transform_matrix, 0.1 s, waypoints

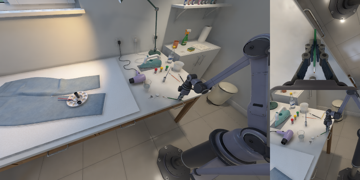R 385 -80 758, 0 0 -100, -81 58 0, 4. Camera 75 452 1386, 64 -24 -73, -35 -94 0
matrix: -0.582 -0.813 -0.002 0.385 -0.813 0.582 -0.001 -0.080 0.002 0.001 -1.000 0.758; gripper: 0.004

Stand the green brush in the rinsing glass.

matrix: -0.574 -0.819 -0.003 0.385 -0.819 0.574 -0.011 -0.079 0.011 -0.004 -1.000 0.758; gripper: 0.000
